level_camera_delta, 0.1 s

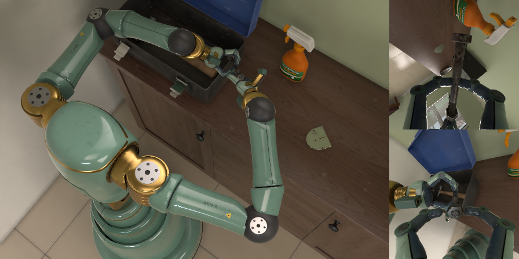R 46 1059 552, -23 52 82, 81 57 -13, 27, tips 0 -19 84, 0 18 84. L 43 1090 591, 81 58 -12, 53 -62 57, 3, tips 0 9 84, 0 -5 84. Camera 1337, -6 93 36, 100 6 0

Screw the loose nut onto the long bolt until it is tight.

R499500500513472456501t500500500i500501500 L500500500500500500497t500486489i500521479
